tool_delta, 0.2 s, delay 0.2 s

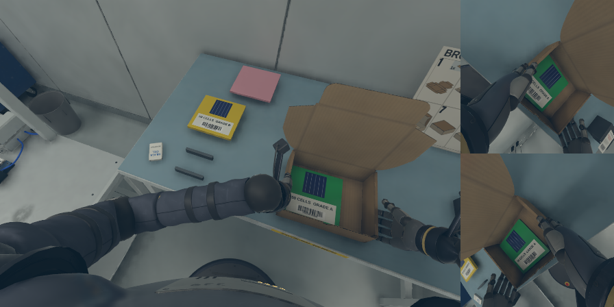R 329 565 178, -78 41 48, 56 80 22, 32, tips 56 104 75, 27 146 94, 4 156 98, -18 148 94, -40 125 82. L 208 564 215, 91 41 -7, 32 -80 -51, 33, tips 55 -104 74, 27 -147 93, 4 -157 98, -18 -148 93, -40 -126 81. Base. Head 7 58. Camera 1475, 0 85 52, 100 0 0

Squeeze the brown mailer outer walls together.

R501493508505501502485t499499500i501495505m500493508r501496506l501496505 L502510510496499499484t500500500i500506507m500507508r500507507l500504505 B500500500
